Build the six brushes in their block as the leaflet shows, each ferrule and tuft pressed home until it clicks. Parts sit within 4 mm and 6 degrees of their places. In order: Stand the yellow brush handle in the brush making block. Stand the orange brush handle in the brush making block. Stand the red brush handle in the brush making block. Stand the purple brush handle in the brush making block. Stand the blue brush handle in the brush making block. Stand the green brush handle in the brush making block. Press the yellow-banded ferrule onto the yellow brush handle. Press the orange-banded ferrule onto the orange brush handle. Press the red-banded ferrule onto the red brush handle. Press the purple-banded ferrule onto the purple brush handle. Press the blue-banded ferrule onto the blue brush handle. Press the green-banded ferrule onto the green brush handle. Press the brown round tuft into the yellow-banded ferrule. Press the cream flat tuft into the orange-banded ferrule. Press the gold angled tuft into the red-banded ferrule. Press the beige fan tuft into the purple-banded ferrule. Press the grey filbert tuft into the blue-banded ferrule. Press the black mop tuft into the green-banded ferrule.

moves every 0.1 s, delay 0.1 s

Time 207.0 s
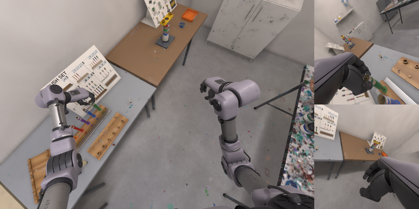C568 R560642321499600500479500598023t515527624i522566625m505566625r489540566l473538560e581648240 L399680330502600503426503433013t514468624i522439625m505441626r488457556l472460551e417629245 E486568

L500505500
L500505500
L500505500
hold
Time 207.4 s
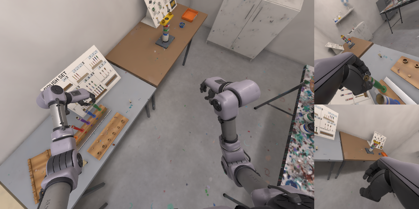C568 R560642321499600500479500598023t515527624i522566625m505566625r489540566l473538560e581648240 L399682331502600503426504433013t514468624i522439625m505441626r488457556l472460551e417629245 E486568

hold
L500500499
hold
L500501499
